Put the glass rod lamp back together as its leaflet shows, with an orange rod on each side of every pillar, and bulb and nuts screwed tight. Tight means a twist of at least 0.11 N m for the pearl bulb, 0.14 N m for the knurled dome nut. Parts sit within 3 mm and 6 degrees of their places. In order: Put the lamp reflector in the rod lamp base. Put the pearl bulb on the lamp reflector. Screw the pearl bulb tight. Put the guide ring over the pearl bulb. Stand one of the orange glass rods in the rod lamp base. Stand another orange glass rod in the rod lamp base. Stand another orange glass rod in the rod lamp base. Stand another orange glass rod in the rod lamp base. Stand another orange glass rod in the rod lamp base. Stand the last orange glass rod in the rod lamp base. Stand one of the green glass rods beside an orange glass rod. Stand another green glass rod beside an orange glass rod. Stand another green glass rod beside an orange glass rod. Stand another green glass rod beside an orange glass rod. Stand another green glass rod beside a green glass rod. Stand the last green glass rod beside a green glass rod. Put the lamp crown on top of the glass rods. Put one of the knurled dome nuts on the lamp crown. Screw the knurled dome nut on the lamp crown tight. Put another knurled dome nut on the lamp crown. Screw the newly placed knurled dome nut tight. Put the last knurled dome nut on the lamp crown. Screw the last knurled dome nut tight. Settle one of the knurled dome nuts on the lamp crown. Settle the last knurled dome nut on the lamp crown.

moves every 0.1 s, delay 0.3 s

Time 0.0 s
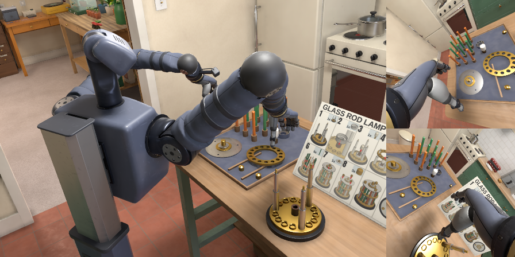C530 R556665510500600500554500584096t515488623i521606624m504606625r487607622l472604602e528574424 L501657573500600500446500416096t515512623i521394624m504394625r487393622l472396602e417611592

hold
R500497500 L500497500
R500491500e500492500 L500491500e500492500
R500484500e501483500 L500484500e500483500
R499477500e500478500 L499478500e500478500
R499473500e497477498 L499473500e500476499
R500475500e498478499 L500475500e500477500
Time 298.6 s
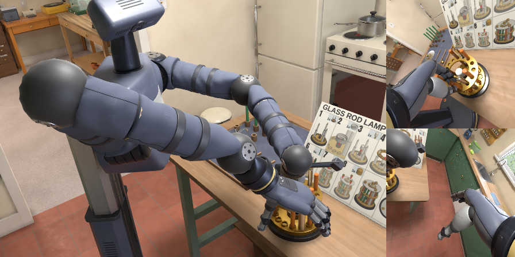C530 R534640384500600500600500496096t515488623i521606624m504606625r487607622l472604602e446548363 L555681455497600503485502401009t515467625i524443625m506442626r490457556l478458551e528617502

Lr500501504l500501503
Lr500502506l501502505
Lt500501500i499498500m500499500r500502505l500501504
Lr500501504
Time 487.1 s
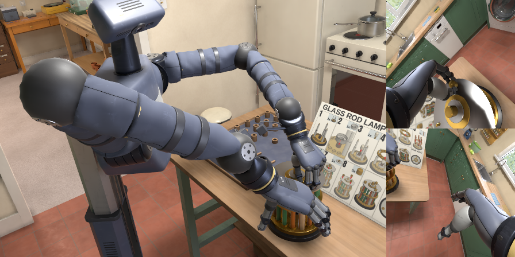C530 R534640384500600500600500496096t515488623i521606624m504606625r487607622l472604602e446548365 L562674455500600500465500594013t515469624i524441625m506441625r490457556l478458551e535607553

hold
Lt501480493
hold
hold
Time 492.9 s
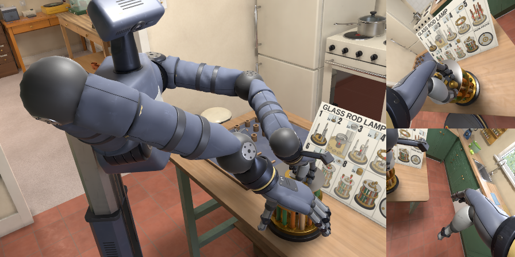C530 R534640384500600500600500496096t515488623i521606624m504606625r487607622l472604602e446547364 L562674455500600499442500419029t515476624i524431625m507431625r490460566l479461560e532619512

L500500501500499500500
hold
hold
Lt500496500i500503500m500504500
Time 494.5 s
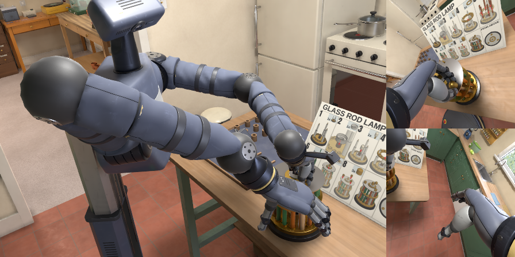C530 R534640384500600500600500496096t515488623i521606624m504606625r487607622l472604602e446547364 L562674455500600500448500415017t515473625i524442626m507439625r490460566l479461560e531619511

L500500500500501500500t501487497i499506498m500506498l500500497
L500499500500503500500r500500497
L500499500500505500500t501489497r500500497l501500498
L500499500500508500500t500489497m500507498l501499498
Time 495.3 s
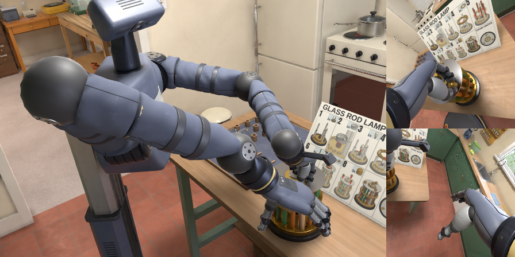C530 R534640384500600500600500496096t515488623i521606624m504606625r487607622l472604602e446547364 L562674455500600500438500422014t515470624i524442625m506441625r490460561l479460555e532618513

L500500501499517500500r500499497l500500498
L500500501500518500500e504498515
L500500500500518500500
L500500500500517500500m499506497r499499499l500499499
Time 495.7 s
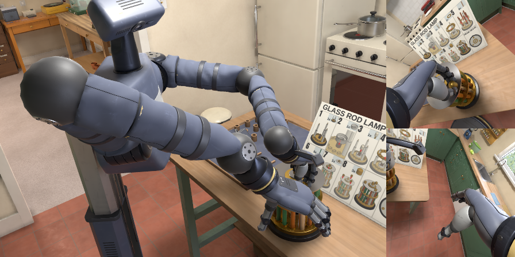C530 R534640384500600500600500496096t515488623i521606624m504606625r487607622l472604602e446547364 L562674455500600500420500440014t516470624i524442625m507441625r490459558l479460553e534616519

L500500501500517500500
L499500501500518500500
L499499500500518500500r500498499l500499499
L500499500500518500500t498487496m500507497
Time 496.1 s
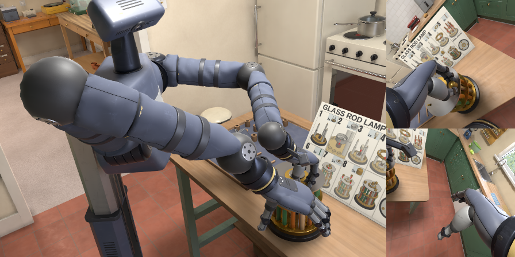C530 R534640384500600500600500496096t515488623i521606624m504606625r487607622l472604602e446547364 L562674455500600500407500463014t516470624i524442625m506442625r490458556l478459552e535614525

L499500501499518500500t499485495i498507497m500508496
L499500501499517500500t498489497i499505498m500506497
L500499500500517500500t498487496i499506498m500507497
L500499500500518500500t498486496i499507498m500508496
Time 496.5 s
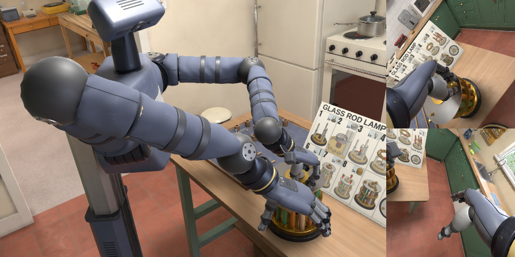C530 R534640384500600500600500496096t515488623i521606624m504606625r487607622l472604602e446547364 L562674455500600500401500490013t516470624i524442625m506441625r490457556l478458551e536612532

L500500501500518500500t499488496i499506498
L500500501500517500500t499488497m499507497e500501516
L500500501500517500500t499486496m499508496
L500500501500518500500t499484495i498506498m499509496
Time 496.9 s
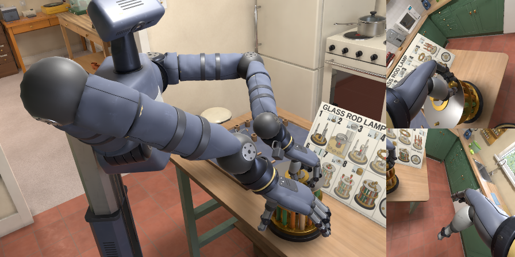C530 R534640384500600500600500496096t515488623i521606624m504606625r487607622l472604602e446547364 L562674455500600500401500516013t515470624i524442625m507441625r490457556l478458551e536610539

L500500501500518500500i498507498
L500500501499517501500
L500500501499517501500
L500500501500518500500
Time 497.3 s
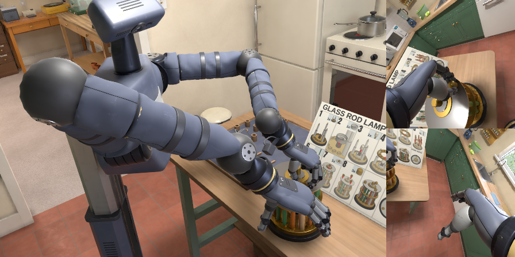C530 R534640384500600500600500496096t515488623i521606624m504606625r487607622l472604602e446548364 L562674454501600500409500542013t515470624i524442625m506441625r490457556l478458551e536610545

L501500501500518500500
L501500501500517500500
L500501502500517500500
L500501502500518500500
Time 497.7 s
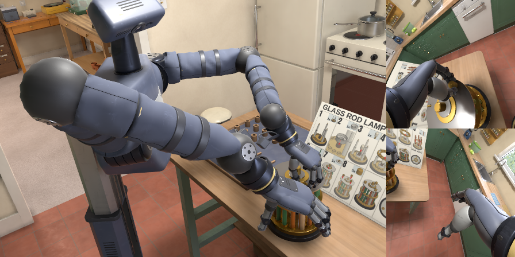C530 R534640384500600500600500496096t515488623i521606624m504606625r487607622l472604602e446548364 L562674454500600500424500565013t515470624i523442625m506441625r490457556l478458551e536609550

L501500502500517501500
L501500502500517501500
L501500501500516500500
L502500501500514500500
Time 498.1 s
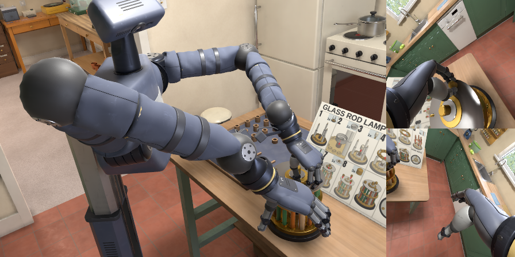C530 R534640384500600500600500496096t515488623i521606624m504606625r487607622l472604602e446548364 L562674454500600500443500582013t515470624i524442625m506441625r490457556l478458551e535607552

L502500501500511500500
L502500501500508500500
L502500501500505500500
hold
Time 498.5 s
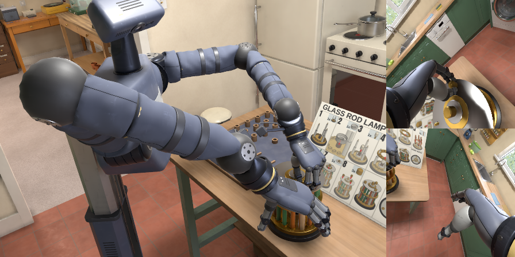C530 R534640384500600500600500496096t515488623i521606624m504606625r487607622l472604602e446548364 L562674454500600500462500593013t515470624i524442625m506441625r490457556l478458551e535607553

hold
Lt499488497i499505498m500507497
Lt500496499i500502499m500502499
Lt500501500i500499500m500499500
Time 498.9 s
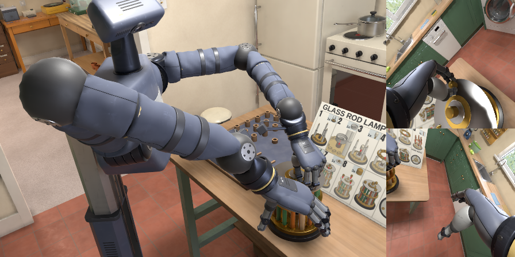C530 R534640384500600500600500496096t515488623i521606624m504606625r487607622l472604602e446548364 L562674454500600499467501594014t515471624i524442625m506441625r490457556l478458551e535608553

Lt500502500i500498500m500498500
Lt499503500i500497500m500497500
Lt499504500i500496500m500496500
Lt500506500i500490500m500493500r500502504l500502503
Lt500503500i500492500m500494500l500501504
Lt501500500i500495500m500495500r500502507l500501504
L499500500500501500500t500498500r500500504l500501502
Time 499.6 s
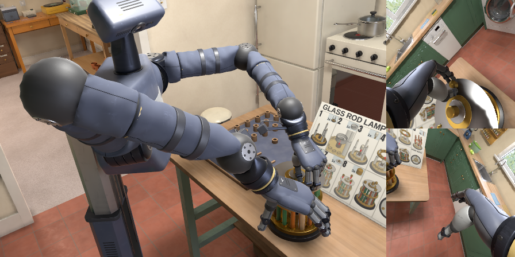C530 R534640384500600500600500496096t515488623i521606624m504606625r487607622l472604602e446548364 L562674455500600500466501594022t515474624i524438625m506437625r490457556l478458551e535608553

Lr500500502l501502504
Lr500500502
Lr500500502l501501504
hold
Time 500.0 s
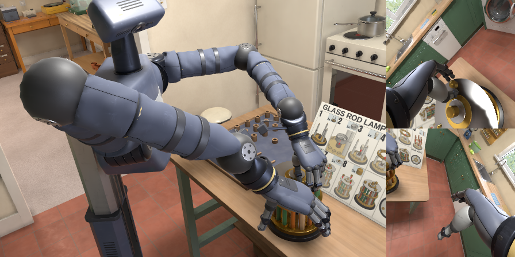C530 R534640384500600500600500496096t515488623i521606624m504606625r487607622l472604602e446548364 L562674455500600500467500594029t515475624i524431625m506431625r490459562l478460555e535608553

Lr500500502
L500500500500499500500
L500500500500497500500r500501501
L500500500500495500500r500501501
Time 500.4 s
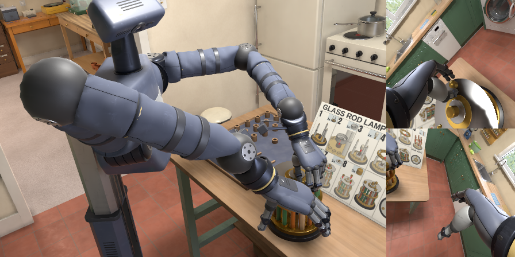C530 R534640384500600500600500496096t515488623i521606624m504606625r487607622l472604602e446548364 L562674455500600500467501594029t515475624i524431625m506431625r490459565l479461559e535608553

L500500500500492500500
L500499500500490500500
L500499500500487500500
L500499501500484500500
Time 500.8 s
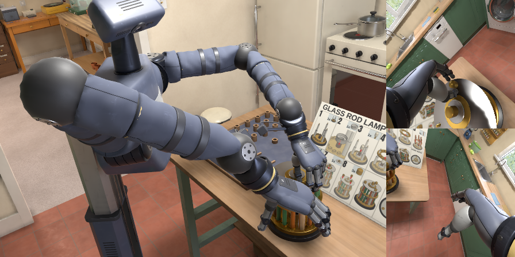C530 R534640384500600500600500496096t515488623i521606624m504606625r487607622l472604602e446548364 L562674455500600500460500592029t515475624i524431625m506431625r490460566l479461560e535607553

L500500501500483500500
L499500500500483500500
L499500499500482500500
L500500499500482500500
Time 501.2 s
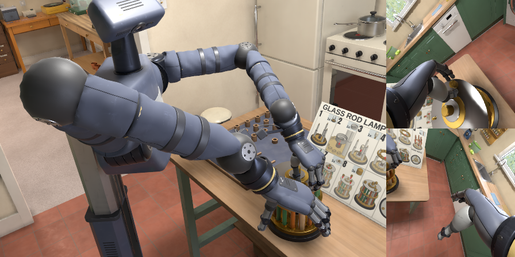C530 R534640384500600500600500496096t515488623i521606624m504606625r487607622l472604602e446548364 L562674455500600499441500580029t515475624i524431625m506431625r490460566l479461560e535607552

L500500499500482500500
L499500500501482500500
L499500500501482500500
L500500500500483500500
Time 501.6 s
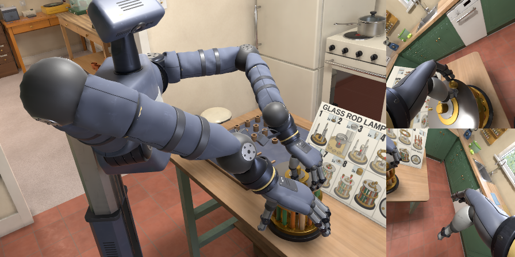C530 R534640384500600500600500496096t515488623i521606624m504606625r487607622l472604602e446548364 L562674455500600499421501561029t515475624i524431625m506431625r490460566l479461560e536608549

L500500500500483500500
L500499500500482500500
L499499500500482500500
L499500500501482500500
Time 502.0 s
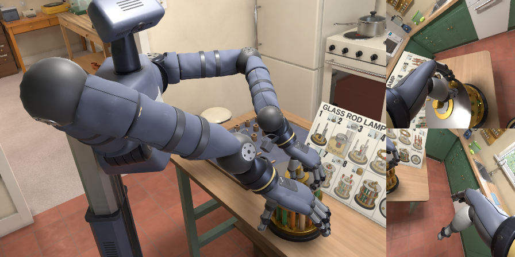C530 R534640384500600500600500496096t515488623i521606624m504606625r487607622l472604602e446548364 L562674455500600500408500538029t515475624i524431625m506431625r490460566l479461560e536609544

L500500500501483500500
L500500501500483500500
L499500501500482500500
L499500501500482500500
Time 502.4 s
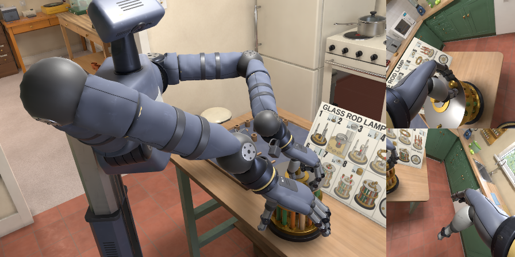C530 R534640384500600500600500496096t515488623i521606624m504606625r487607622l472604602e446548364 L562674455500600500401500512029t515475624i524431625m506431625r490460566l479461560e537610538

L500500500501483500500
L500500500501483500500
L500500500500482500500
L500500500500482500500
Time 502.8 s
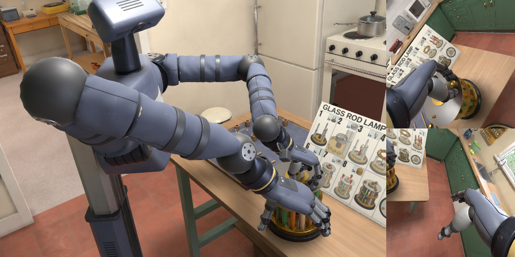C530 R534640384500600500600500496096t515488623i521606624m504606625r487607622l472604602e446548364 L562674455500600500401500485029t515475624i524431625m506431625r490460566l479461560e536612531

L500500500500482500500e497509485
L500500501500482500500
L500500501500483500500
L500500500501483500500
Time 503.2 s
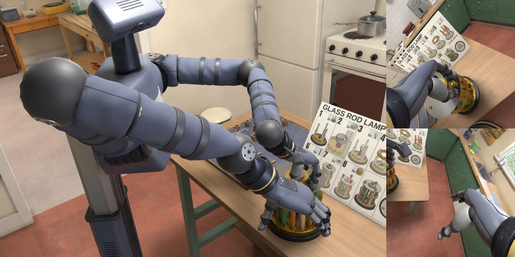C530 R534640384500600500600500496096t515488623i521606624m504606625r487607622l472604602e446548364 L562674455500600500409500459029t515475624i524431625m506431625r490460566l479461560e535614525

L499500500501482500500
L499500499500482500500
L500499500500483500500
L500499500500485500500
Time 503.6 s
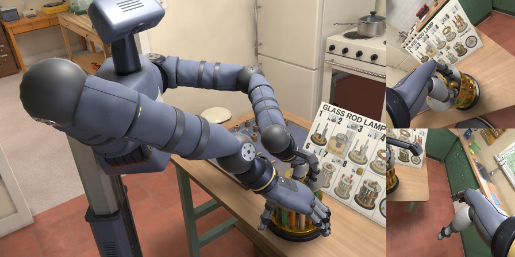C530 R534640384500600500600500496096t515488623i521606624m504606625r487607622l472604602e446548365 L561674455500600500423500436029t515475624i524431625m506431625r490460566l479461560e534616518

L500499500500487500500e496507490
L500500501500489500500
L500500501500492500500
L500499500500494499500
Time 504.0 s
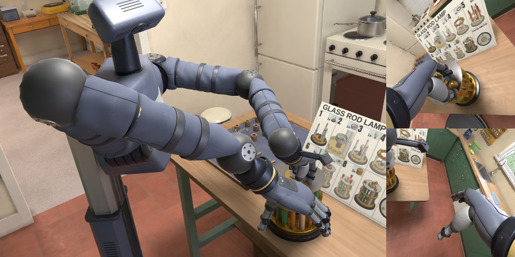C530 R534640384500600500600500496096t515488623i521606624m504606625r487607622l472604602e446548365 L561674455500600500438500421029t515475624i524431625m506431625r490460566l479461560e533618514

hold
hold
hold
Lt500495500i500505500m500504500
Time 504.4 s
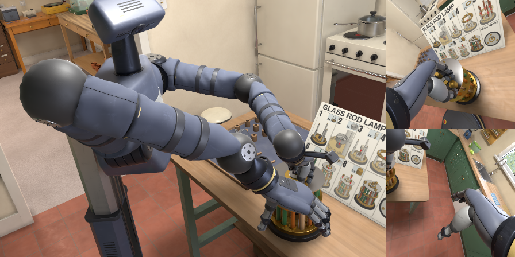C530 R534640384500600500600500496096t515488623i521606624m504606625r487607622l472604602e446548365 L561674455500600500448500415029t515475624i524431625m506431625r490460566l479461560e532620511

hold
Lt500495500i500505500m500504500
Lt500496500i500506500m500504500
Lt500501500i500505500m500504500
L500500501i500506500m500504500
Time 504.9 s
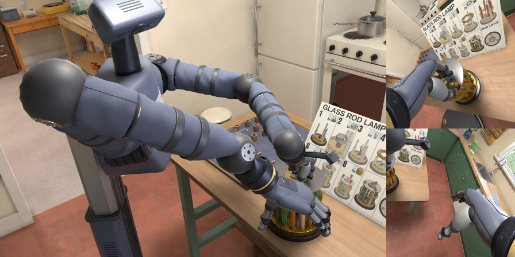C530 R534640384500600500600500496096t515488623i521606624m504606625r487607622l472604602e446548365 L561674455501600500448500415021t515471625i524436625m506435625r490460566l479461560e532620511

Li500501499m500504500
Lm500504500
Lm500505500
Lt500497500i499501500m500500499
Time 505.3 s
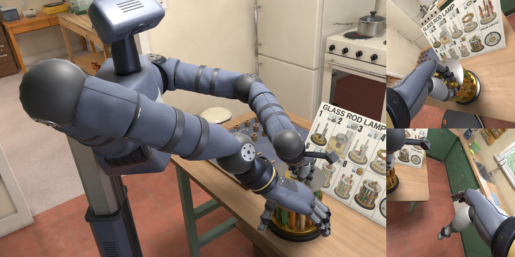C530 R534640384500600500600500496096t515488623i521606624m504606625r487607622l472604602e446548365 L561674455501600500448500415018t515472625i524440626m506439625r490460566l479461560e532620511

Lt501491498i499504499m500502498r500500499l500500499
Lt501486496i499507498m500505497r500500497l501500497
hold
L500500500500501500500t501489497r500500497
L500499500500503500500m500506498r500500497l501500497
L500499500500507500500i498507498
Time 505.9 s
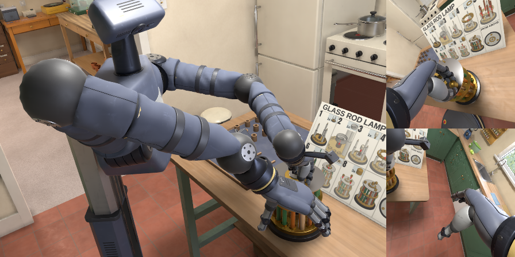C530 R534640384500600500600500496096t515488623i521606624m504606625r487607622l472604602e446548365 L561674455500600500447500415015t515470624i524440625m506441625r490460564l479461558e532620511

L500500500500510500500r500500497
L500500500500512500500r500500497l500500498
L500500499500515500500
L500500499500517500500
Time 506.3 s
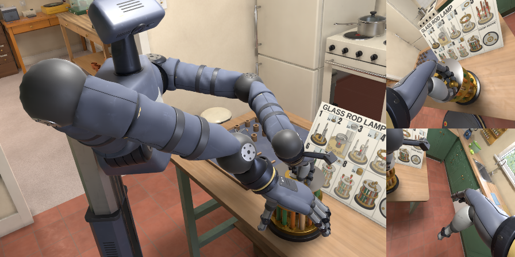C530 R534640384500600500600500496096t515488623i521606624m504606625r487607622l472604602e446548365 L561674455500600500441500419014t515470624i524440625m507441625r490460561l480461555e532619513

L500500500500517500500t500488497r500499498l500499499
L500500500500518500500l500499499
L500500500500518500500t500489497m499504498
L500500500500517501500r499499499l500499499
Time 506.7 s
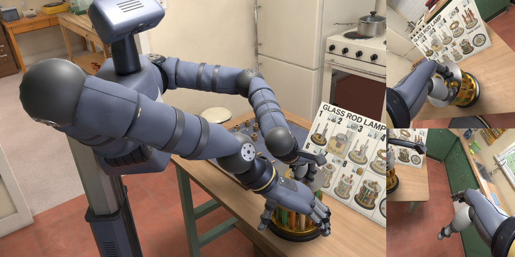C530 R534640384500600500600500496096t515488623i521606624m504606625r487607622l472604602e446548365 L561674455501600500425501434014t516470624i523440625m507441625r490460559l479461553e534617518

L500500500500517501500
L500500500500518500500
L500499500500518500500r500499499l500499499
L500499500500518500500
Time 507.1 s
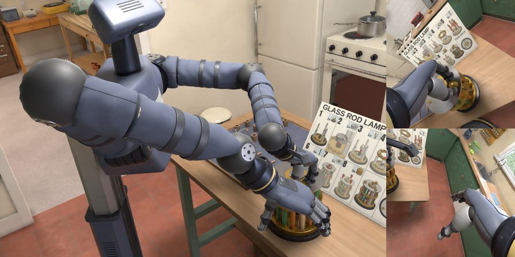C530 R534640384500600500600500496096t515488623i521606624m504606625r487607622l472604602e446548365 L562674455500600500410500457014t515470624i523440625m506442625r490459557l479460552e535614525

L500499500499518500500
L500499499499517500500e501500516
L500499500500517500500
L500499500500518500500
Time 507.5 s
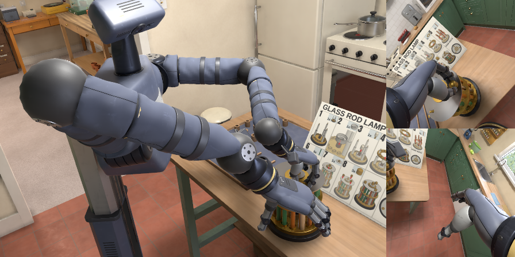C530 R534640384500600500600500496096t515488623i521606624m504606625r487607622l472604602e446548365 L562674455500600500402500479014t515470624i523440625m506442625r490458556l478459551e536612530

L500499499500518500500
L500499499500517500500
L499499500499517500500
L499499500499518500500
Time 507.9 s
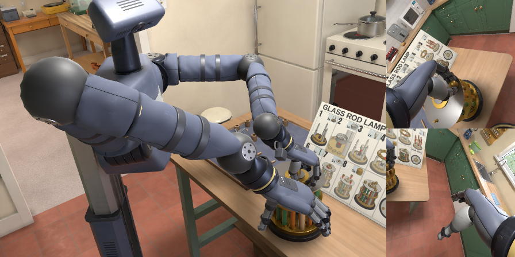C530 R534640384500600500600500496096t515488623i521606624m504606625r487607622l472604602e446548364 L562674455500600500400500509014t515470624i523440625m506441625r490458556l478459551e536611538

L499499500500518500500
L499499500500518500500
L499499500500517500500
L499499500500517500500
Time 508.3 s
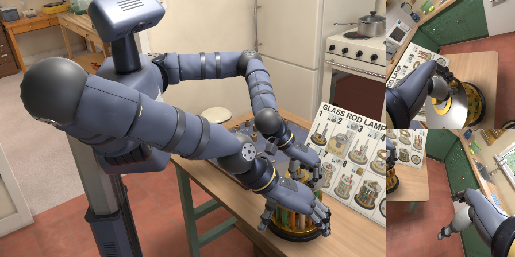C530 R534640384500600500600500496096t515488623i521606624m504606625r487607622l472604602e446548364 L562674455500600500406500535014t515470624i523440625m506441625r490458556l478459551e536610544

L499499500500518500500t499489497i499508498r500499500
L499499500499518500500t499490497i499507498m500504499
L499499500499517500500
L499500500500517500500
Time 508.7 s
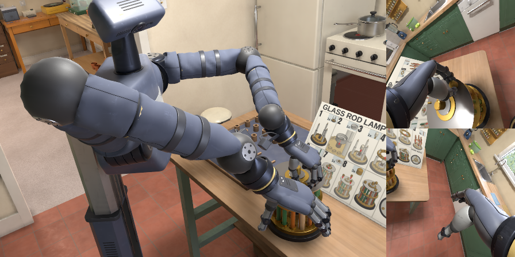C530 R534640384500600500600500496096t515488623i521606624m504606625r487607622l472604602e446548364 L562674455500600500419500559014t515469624i523440625m506441625r490458556l478459551e536609549

L498500500500518500500
L498500500500518500500
L499500500500517501500t502489497i499507497
L499499500500515501500t503487497i499508497m500506498
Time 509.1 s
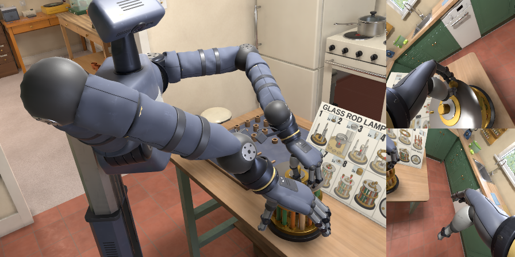C530 R534640384500600500600500496096t515488623i521606624m504606625r487607622l472604602e446548364 L562674455501600500438500578013t513469624i524441625m506441625r490457556l478459551e535607552

L499499500500513500500t503489497i499507497m500505498
L499499500500510500500
L499499500500507500500t502487496i498508497
L499499500500504500500t502486496i498509497m500506497
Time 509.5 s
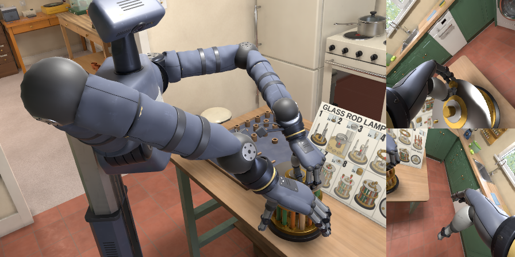C530 R534640384500600500600500496096t515488623i521606624m504606625r487607622l472604602e446548364 L562674455500600500458500591013t513469624i524441625m506441625r490457556l478459551e535607553

Lt502487497i499508498m500505498
Lt502490497i499507498m500504498
Lt502489497
Lt502487496i498508497m500505498
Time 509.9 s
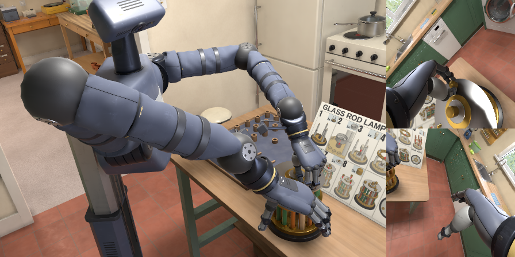C530 R534640384500600500600500496096t515488623i521606624m504606625r487607622l472604602e446548364 L562674455500600500467500594013t514469624i523441625m506441625r490457556l478459551e535607553

Lt501493499i499504499m500503499
Lt500500501i501500500m500501500
Lt500502500i500498500m500499500
Lt500503500i500497500m500497500
Lt500504500i500496500m500496500
Lt501506500i500492500m500491500r500501502l500501501
Lt501503500r500501504l500502505
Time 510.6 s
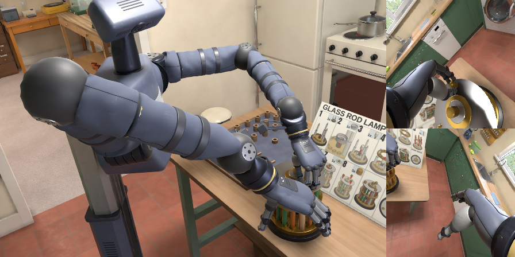C530 R534640384500600500600500496096t515488623i521606624m504606625r487607622l472604602e446548364 L562674455500600500467500594017t513472625i524439625m505439626r490457556l478459551e535607553

Ll500501504
Lt501499500m501499500r500501506l500501503
Ll501501504
Lr500501505l501501504
